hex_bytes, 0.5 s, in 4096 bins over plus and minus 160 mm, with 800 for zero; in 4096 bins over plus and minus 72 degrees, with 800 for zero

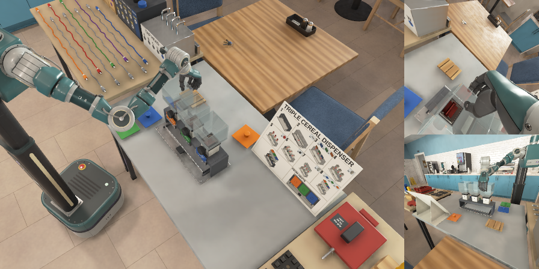R -72 1054 1016, -19 97 -16, 67 25 70, 23, tips 15 28 124, 21 66 126, 4 66 125, -12 65 122, -27 68 110. Base. Camera 1320, 0 82 58, 100 0 0

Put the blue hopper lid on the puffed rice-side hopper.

81076E5AC8008008009488017758008008887FC80088C80080088C8007FF88A800800800800
